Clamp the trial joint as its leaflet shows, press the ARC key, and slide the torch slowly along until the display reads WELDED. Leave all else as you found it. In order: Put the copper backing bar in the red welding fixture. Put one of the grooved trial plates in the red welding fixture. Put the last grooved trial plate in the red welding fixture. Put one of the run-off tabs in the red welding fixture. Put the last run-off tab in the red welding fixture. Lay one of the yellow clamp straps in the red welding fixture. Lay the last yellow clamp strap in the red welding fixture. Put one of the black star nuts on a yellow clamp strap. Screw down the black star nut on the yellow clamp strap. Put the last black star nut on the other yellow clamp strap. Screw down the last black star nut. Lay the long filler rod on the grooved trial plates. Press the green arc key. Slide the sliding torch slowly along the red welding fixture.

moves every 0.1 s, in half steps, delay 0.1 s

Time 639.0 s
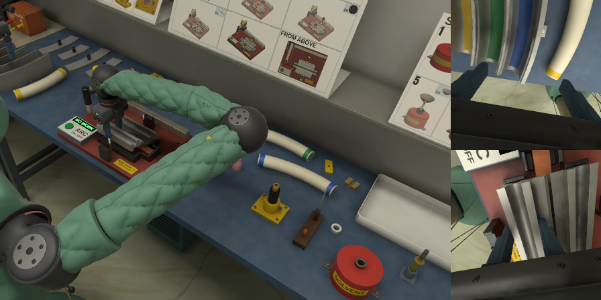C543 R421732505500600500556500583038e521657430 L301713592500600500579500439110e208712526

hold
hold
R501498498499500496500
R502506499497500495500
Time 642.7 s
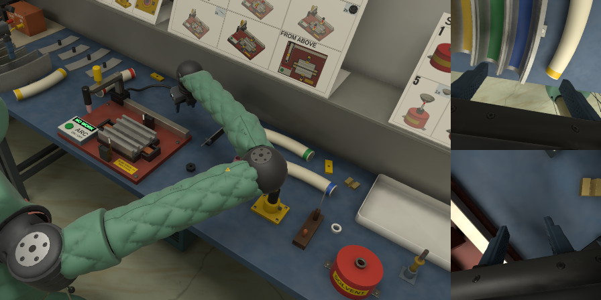C543 R484736556490592538590492544054e535677416 L301713592500600500579500439110e208712526

R579520578511518513500
R579514578511516513500e493544542
R572510572510516511500e489534543
R563510562508514508500
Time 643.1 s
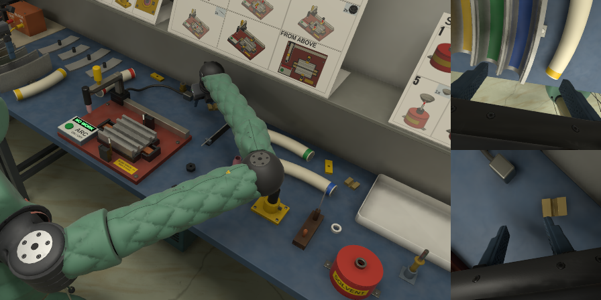C543 R498739571487589544594497534054e534685422 L301713592500600500579500439110e208712526

R544510546506510508500
R527514530505506505500
R515508514
hold
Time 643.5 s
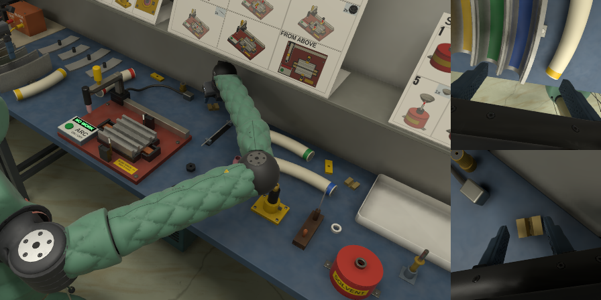C543 R506742578486587547596500529054e534689426 L301713592500600500579500439110e208712526

hold
hold
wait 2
R501498498500500500512
hold
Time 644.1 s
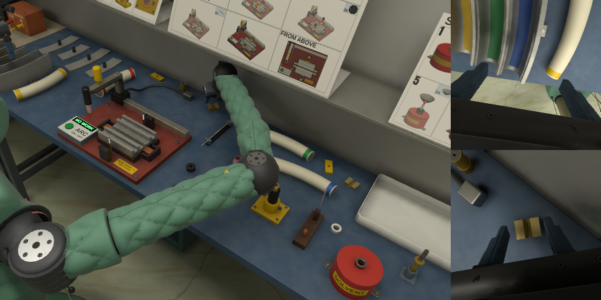C543 R506742578486587547596500529054e534689426 L301713592500600500580500439110e208712526

R499496496
hold
R499504498
R501518498500504500500
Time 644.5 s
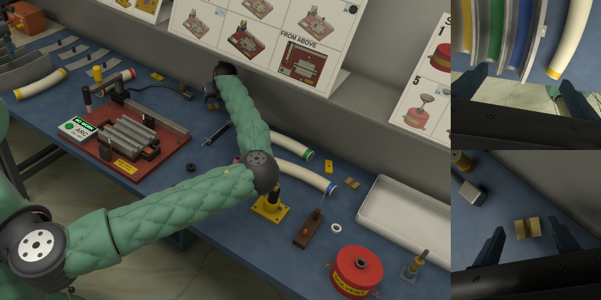C543 R505742578486587547596500529066e534689426 L301713592500600500580500439110e208712526

R501530498
R501530498502506501500
R501522498
R501508496
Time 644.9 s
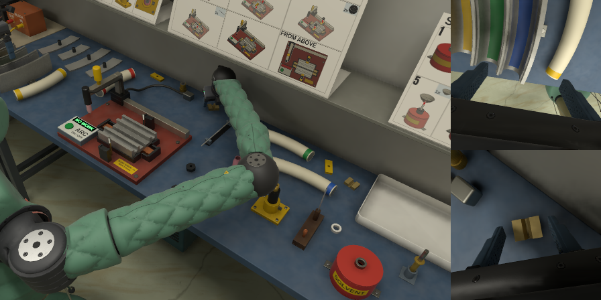C543 R505748578488587548597500526066e534692426 L301713592500600500580500439110e208712526

hold
hold
R499496498500500500494
hold
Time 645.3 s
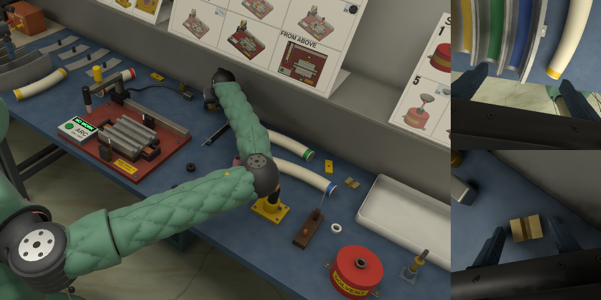C543 R505749578488587548597500525066e534692426 L301713592500600500580500439110e208712526

R501496498500500500494
R501496496500500500494
hold
R501498498500500500494
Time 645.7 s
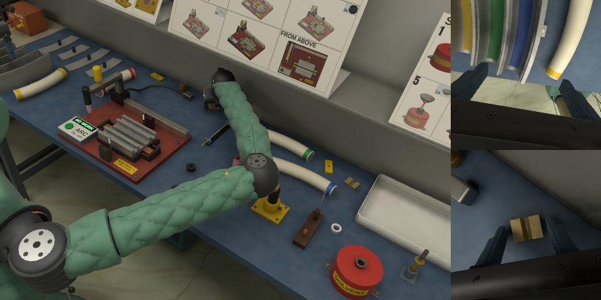C543 R505749578488587548597500525054e534692426 L301713592500600500580500439110e208712526

R501498498500500500494
hold
R501496496500500500494
hold
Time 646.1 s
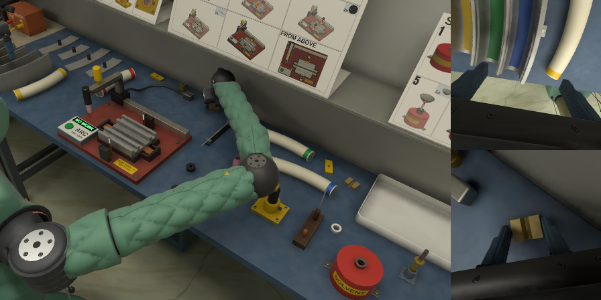C543 R505749578488587548597500525043e534692426 L301713592500600500579500439110e208712526

R501496498500500500494
hold
R499496498500500500494
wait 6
R501494496
hold
hold
